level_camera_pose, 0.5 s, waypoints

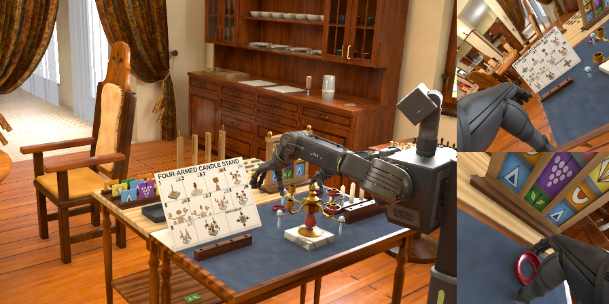R 454 904 2418, 0 100 0, -39 0 92, 70, tips 13 -2 104, 20 81 105, 5 81 105, -9 34 55, -18 34 49. L 147 585 1579, 0 100 0, 71 0 -70, 81, tips 13 10 103, 18 -89 104, 3 -90 105, -11 -90 102, -24 -88 86. Base. Camera 918, 1 28 96, 100 -3 0
R613726855500600500461500592070t500500500i500500500m500500500r500500500l500500500 L537646645500600500571500430081t500500500i500500500m500500500r500500500l500500500 B500500500

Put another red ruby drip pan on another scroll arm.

R613726854500600500460500592047t500510500i500490500m500490500l501499501
